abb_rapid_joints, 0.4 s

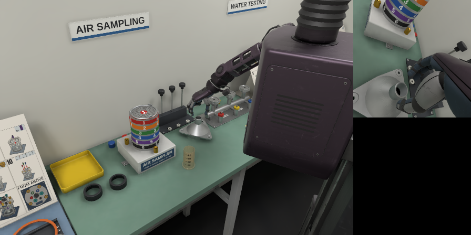R joints 49 79 -91 78 140 -24 -74, 410 -432 885, 0 0 -100, 86 52 0, 46, tips 12 10 105, 20 69 105, 5 69 105, -9 34 55, -18 33 50. Torso joints 784. Base. Camera 47 478 1487, 39 -75 -54, -88 -47 1
MoveAbsJ [49.3,78.5,-90.5,77.9,140.2,-24.3,-73.6], vmax, fine, tool0;
g_MoveTo 46.4;
Set_thumb [12.4,10.0,104.8];
Set_index [20.4,68.9,105.4];
Set_middle [5.1,69.0,104.9];
Set_ring [-8.6,33.7,55.3];
Set_little [-18.0,32.7,49.9];
Set_torso [783.9];
Set_base [0.0,0.0,0.0];

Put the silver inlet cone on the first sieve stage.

MoveAbsJ [46.0,74.4,-89.7,72.3,147.0,-24.5,-81.6], vmax, fine, tool0;
g_MoveTo 46.5;
Set_thumb [12.5,9.8,104.8];
Set_ring [-8.6,33.6,55.3];
Set_little [-17.7,32.7,50.0];
